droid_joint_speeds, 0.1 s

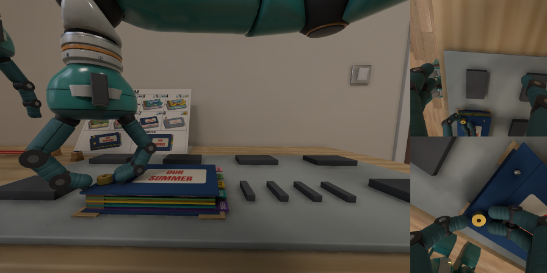R joints 126 19 -78 92 98 -87 151, 375 141 38, 0 -1 -100, 63 -77 1, 24, tips 0 -22 130, 12 20 131, -12 19 130. L joints 111 103 -66 116 111 -98 -138, 415 361 144, 0 0 -100, 100 1 0, 124, tips 0 71 146, 12 -70 147, -12 -70 146. Torso joints 384. Base. Head 1 6. Camera 187 2 121, 99 2 -10, 2 -100 0

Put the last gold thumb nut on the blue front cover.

[0.00, 0.00, 0.00, 0.00, 0.00, 0.00, 0.00, 0.79, 0.000, 0.011, -0.003, 0.000, -0.017, 0.002, 0.000, -0.025, -0.002, 0.00, 0.00, 0.00, 0.00, 0.00, 0.00, 0.00, 0.02, 0.000, 0.000, 0.000, 0.000, 0.000, 0.000, 0.000, 0.000, 0.000, 0.000, 0.000, 0.000, 0.00, 0.00, 0.00]
